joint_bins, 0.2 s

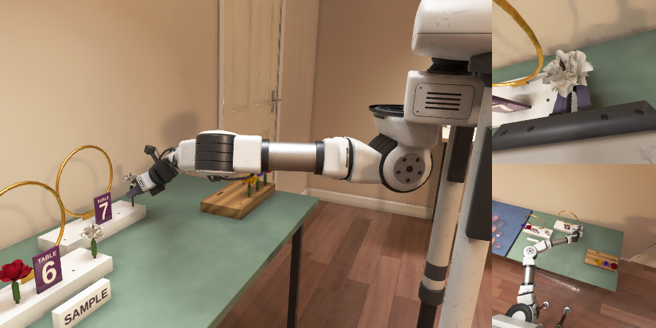R joints -24 92 108 79 140 46 -80, 995 -154 900, 80 -8 -59, -9 -100 1, 10. Torso joints 652. Base. Camera 254 848 1342, 33 -90 -27, -94 -35 2

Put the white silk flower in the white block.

127 126 128 128 132 127 127 0 128 128 128 128
